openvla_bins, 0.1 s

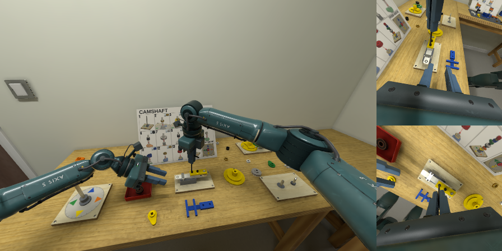R 15 138 509, 1 89 46, 54 -39 74, 4. L -96 196 473, 84 41 35, 15 45 -88, 30. Base. Camera 1315, 0 -89 -46

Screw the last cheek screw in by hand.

128 128 128 128 133 131 1 128 128 128 128 128 128 69 128 128 128
